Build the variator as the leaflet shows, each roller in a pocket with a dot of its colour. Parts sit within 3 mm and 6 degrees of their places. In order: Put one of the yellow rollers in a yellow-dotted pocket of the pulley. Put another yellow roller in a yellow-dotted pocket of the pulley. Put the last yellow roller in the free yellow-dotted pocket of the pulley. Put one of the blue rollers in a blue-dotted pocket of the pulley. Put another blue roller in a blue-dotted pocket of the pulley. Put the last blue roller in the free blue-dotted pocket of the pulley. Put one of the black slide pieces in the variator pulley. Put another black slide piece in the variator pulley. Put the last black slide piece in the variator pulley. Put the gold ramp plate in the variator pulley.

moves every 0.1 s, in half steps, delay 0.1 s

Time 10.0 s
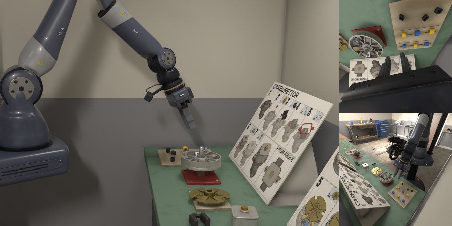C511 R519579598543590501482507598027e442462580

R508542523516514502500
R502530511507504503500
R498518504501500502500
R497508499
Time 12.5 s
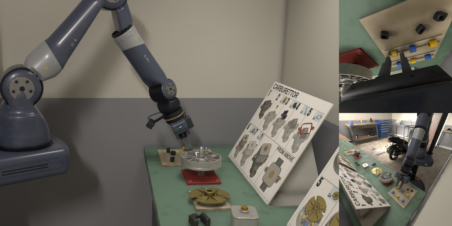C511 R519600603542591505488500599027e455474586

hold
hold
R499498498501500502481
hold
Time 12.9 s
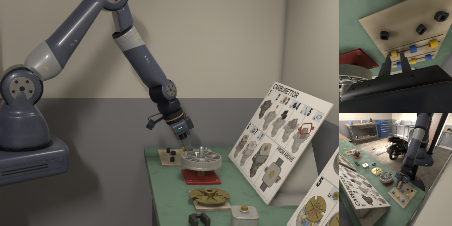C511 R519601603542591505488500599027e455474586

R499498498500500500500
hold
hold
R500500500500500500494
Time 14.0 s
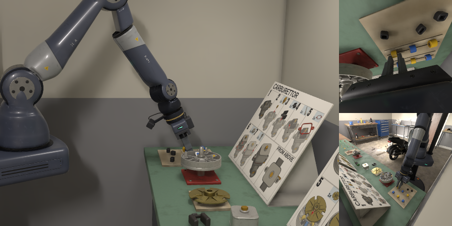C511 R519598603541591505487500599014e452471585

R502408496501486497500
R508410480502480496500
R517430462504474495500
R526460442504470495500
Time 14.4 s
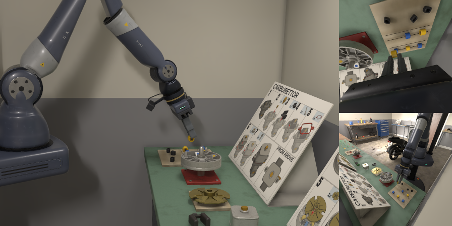C511 R520580600543590511476499597014e443462577

R531482431503468493500
R533494427502468492500
R531498428502470492500
R527502433503472493500
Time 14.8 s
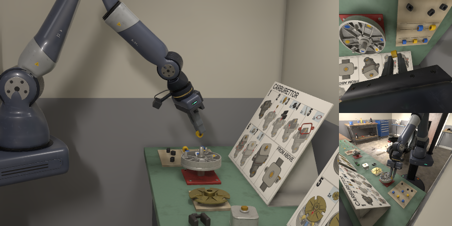C511 R527577586543587523454499589014e445463567

R524504443503476493500
R516508460501484494500
R509508477501490497500
R502506489
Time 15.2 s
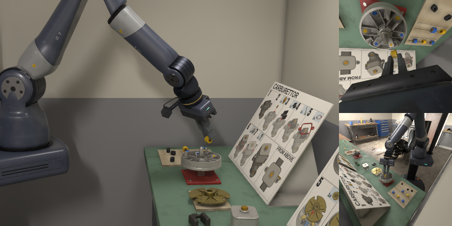C511 R531578575542585531442499581014e450466560

R499502496
hold
hold
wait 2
R499498498
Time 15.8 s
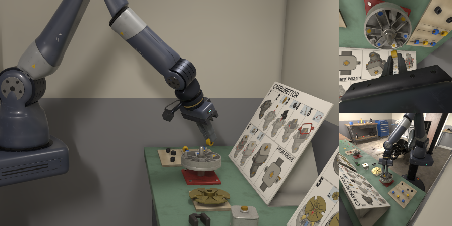C511 R532579574542585531441500580014e450466560

hold
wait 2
R498512501
R497528499
R499540498
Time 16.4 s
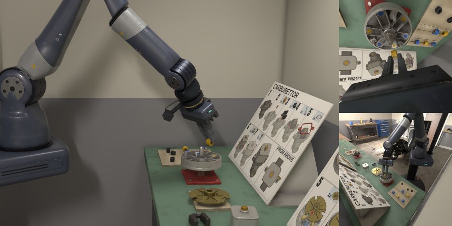C511 R532580574542585531441500580014e452468560

R499542498
R499534498
R500522500499500498500
R498512501
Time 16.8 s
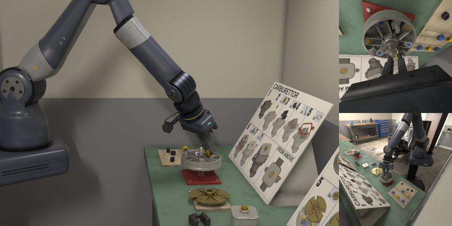C511 R532588574542585532440500580014e456471559

R500506500500500500515
R499502498500500500503
hold
hold
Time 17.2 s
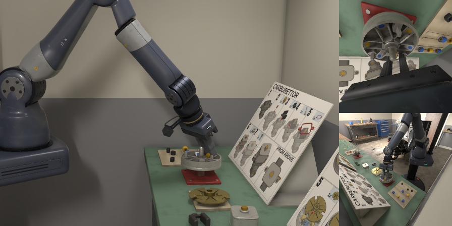C511 R532590573542585531441500580019e457472559

hold
hold
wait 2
R500480500
R498462501500504500510
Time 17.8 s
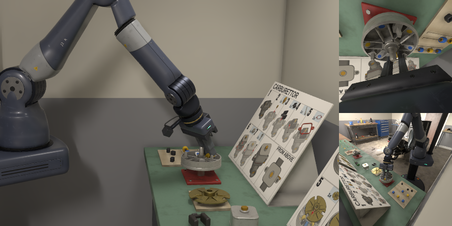C511 R532588574542585531441500580017e456471559

R496448508500514500500
R492446520500522500500
R485464549498524501500
R476488579499522503500
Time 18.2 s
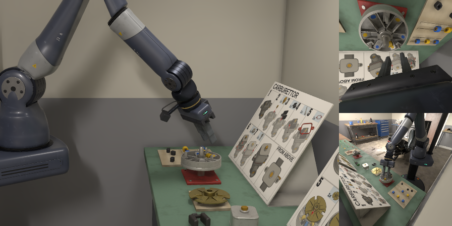C511 R530579579546585525452500588027e448465564

R471498597501522502500
R471498597500520500500
R472498591500520500500
R475498585500518500500
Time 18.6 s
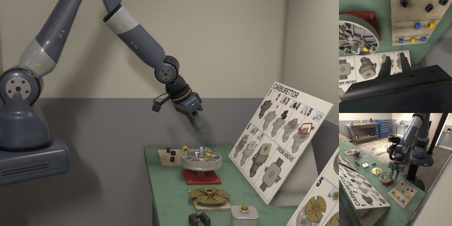C511 R525578599549586517466501594027e444463576

R476502582500518500500
R476508582500518500500
R476520579502520499500
R478536571502518499500
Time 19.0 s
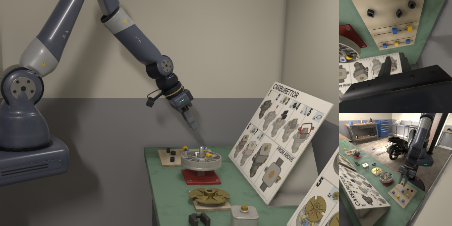C511 R520581617551586511478501598027e442465587

R482548558502516499500
R488552542502512499500
R491546526503508501500
R493532512
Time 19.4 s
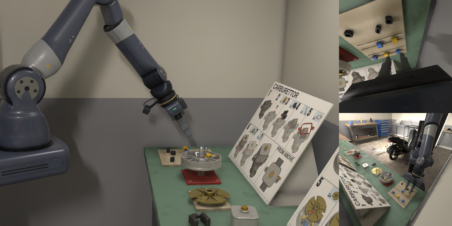C511 R517591627551586507487500599027e446471597

R496518505500502500500
R498508501
hold
hold
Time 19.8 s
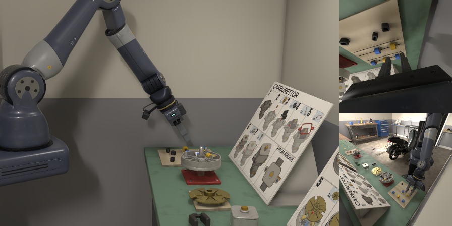C511 R516594628551586506488500599027e447473599

hold
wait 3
R500512500
R500524500
R500526500
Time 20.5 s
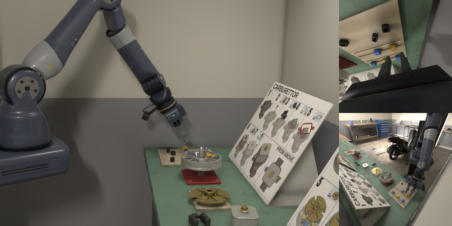C511 R516597628551586506488500599027e449475600

R499522498
R499516498
R499508498
R499502498
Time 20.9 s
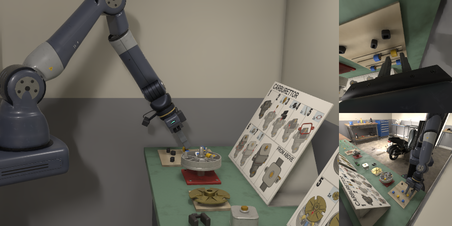C511 R516600628551586506488500599027e451477601

hold
hold
R499498498500500500481
hold
hold
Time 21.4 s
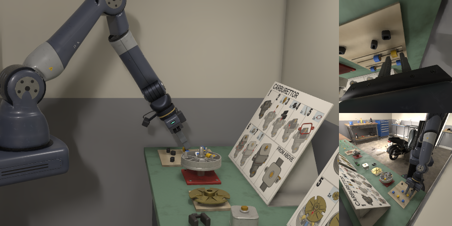C511 R516601628551586506488500599017e451477601

hold
hold
R499500498500500500494
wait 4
R499480498
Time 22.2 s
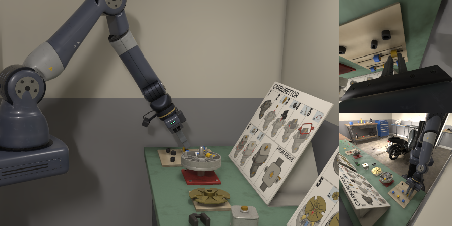C511 R516601628551586506488500599014e451477601

R499456498501504502500
R498424494501510502500
R500408486501516504500
R499422452500522507500
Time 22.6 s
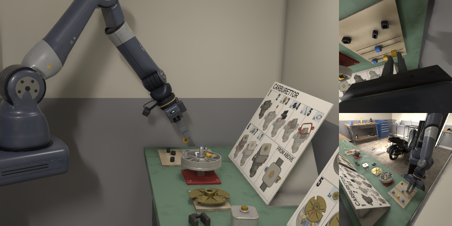C511 R517586627550586503495500600014e443469596

R503450418500526507500
R506474395502526506500
R506490385502524506500
R505500383499524506500
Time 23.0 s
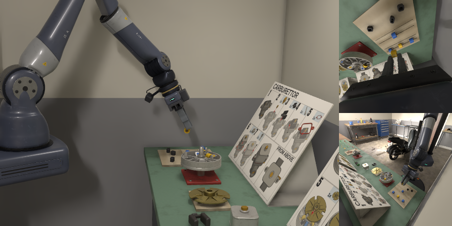C511 R517579606546589495513499599014e441463586

R506500385499524506500
R507498389501524504500
R504500396499522503500
R503502411499518503500
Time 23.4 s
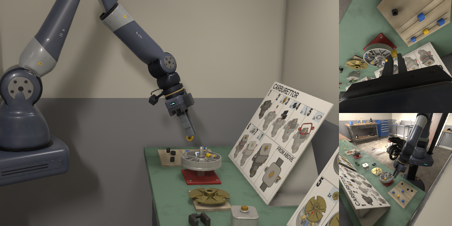C511 R518580582541590488530499595014e442462576

R503502430499516503500
R504502452499512503500
R501504470499508503500
R500502486498506501500
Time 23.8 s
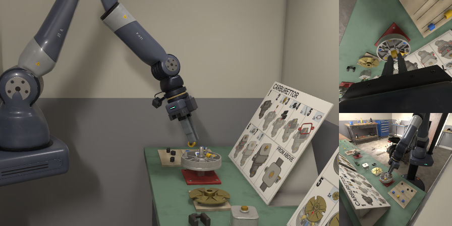C511 R519580571538591484539500592014e443462572

R498500494
R499500498
hold
hold
hold
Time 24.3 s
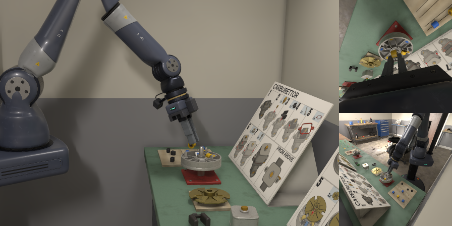C511 R519581570537591483540500592014e444462572

hold
R498510501
R498522501
R498532501502498499500
R498534501
R499528498500500500500
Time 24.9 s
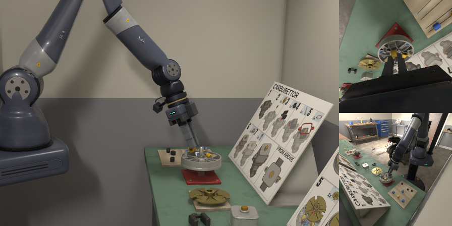C511 R519586571538591484539500592014e448465572

R500518500
R500510500
R499506498500500500514
R499502498500500500503
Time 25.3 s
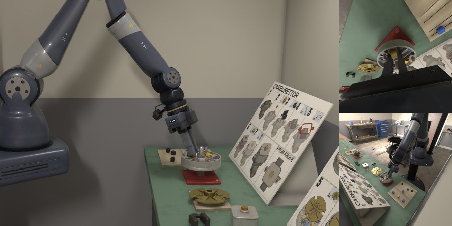C511 R519590571538591484539500592014e450467573

hold
hold
hold
hold
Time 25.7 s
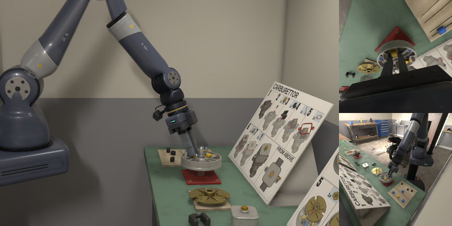C511 R519590571538591484539500592017e450467573

R498500501
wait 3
R499482498
R501464502501496497510
R504448517499484496500
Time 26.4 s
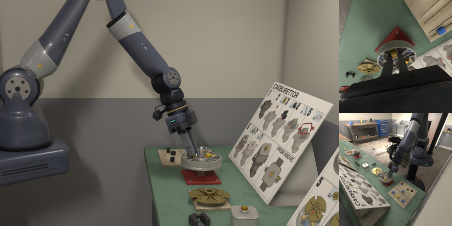C511 R519588571538591484539500592017e447465572

R510444537498472494500
R518462565500468493500
R525486590500470493500
R526498599498474494500
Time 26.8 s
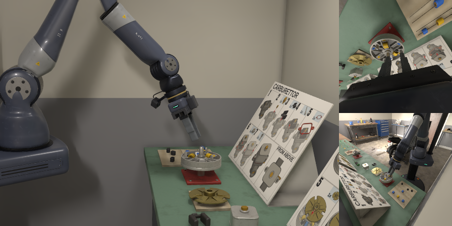C511 R522579581545589492520499598027e443462576

R527500600500474493500
R525508597500476493500
R525520594500476493500
R521534580500478493500
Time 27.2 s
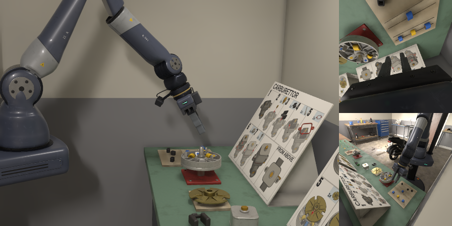C511 R528580603550587499502500600027e447467585

R515546562501482494500
R510550544502488496500
R506544527501492497500
R503530515
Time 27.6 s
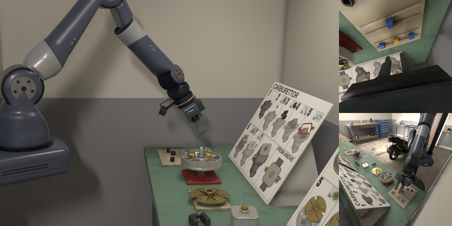C511 R532590615552585505490500600027e454475591

R500520507
R501510502502498499500
R500504500
hold
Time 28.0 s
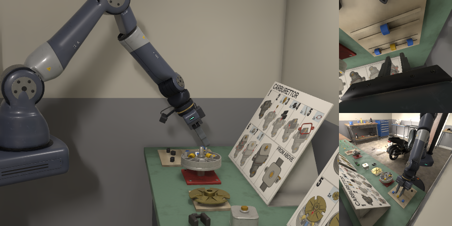C511 R532594617553585507488500599027e455477592

hold
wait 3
R499510498
R499522498
R499526498
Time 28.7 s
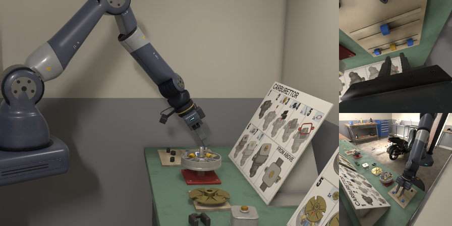C511 R532596617553585507488500599027e457478593

R500522500
R499516498
R499508498
R499502498
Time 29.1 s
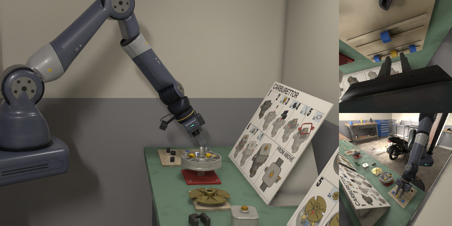C511 R532600617553585507488500599027e458481593

hold
hold
R499498498500500500481
hold
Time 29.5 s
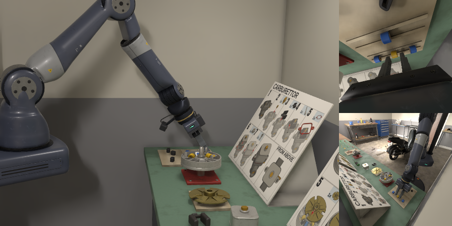C511 R532601617553585507488500599023e459481594

hold
hold
hold
R497500499500500500494
hold
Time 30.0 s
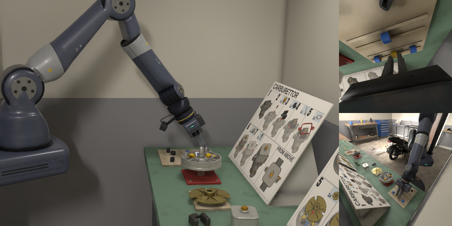C511 R532601617553585507488500599014e459481594

hold
hold
hold
R499480498500502500500
R498458497500508500500
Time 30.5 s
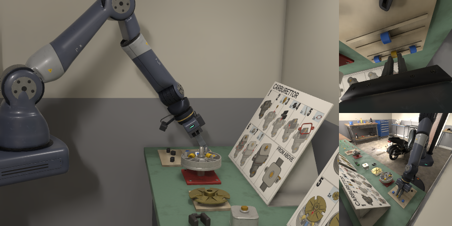C511 R532600617553585506488500599014e458480593

R498426497499522503500
R498408489501538504500
R495410472503550508500
R494430451504558509500
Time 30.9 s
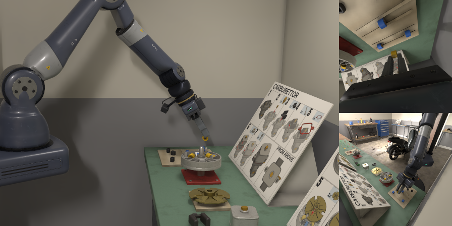C511 R532582614550586494514499599014e449471591

R492458428507560510500
R490482410507560510500
R490494400506562508500
R488498397503562508500
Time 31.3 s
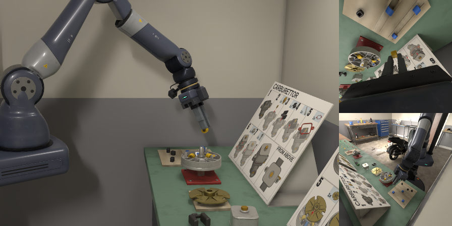C511 R530577597537590478556497583014e449469586

R488500397502562506500
R488500397499562506500
R489500399497562502500
R489502406494560499500
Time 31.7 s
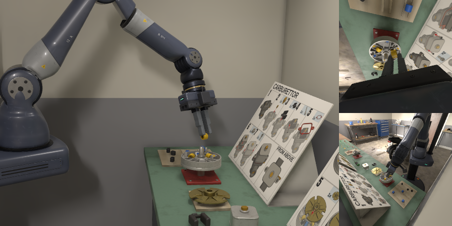C511 R527577575520591465588499548014e452470579

R489508420494552499500
R491514436497544499500
R492516457498532501500
R495512475500520500500
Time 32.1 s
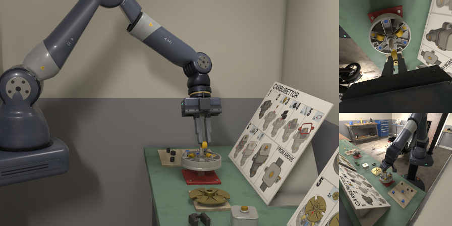C511 R526580561507591458599500517014e457473574

R497508488500510500500
R498502494
R499500498
hold
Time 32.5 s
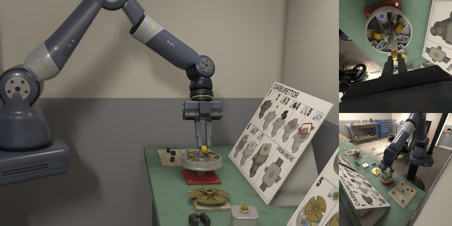C511 R525581559505591458599500512014e458474574

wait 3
R497510499
R498522501
R500532500
R499534498
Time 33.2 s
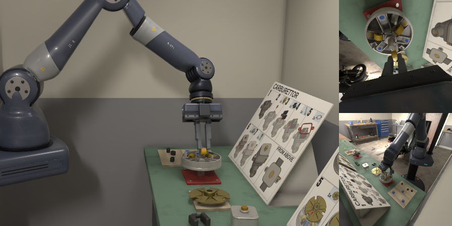C511 R525584559505591458599500512014e460476574

R499526498
R497518499
R498510501
R498506501500502500514
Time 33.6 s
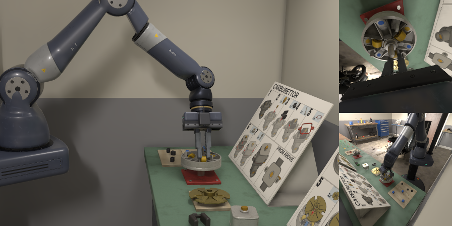C511 R525590559505591458599500512014e462478575

R497502499500502500503
hold
hold
hold
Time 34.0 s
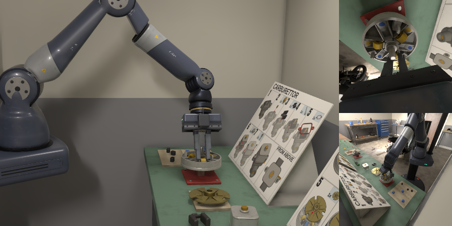C511 R525590559504590458599500511017e462478575

hold
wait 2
R500480500499494498500
R500460500499486498510
R502450503500466500500
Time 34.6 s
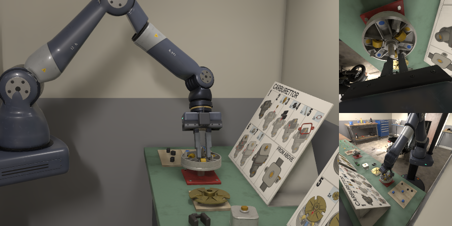C511 R525586559507590458599500516020e460476574

R506452508500446500500
R509466530500438500500
R510482554503438501500
R513494569504436502500
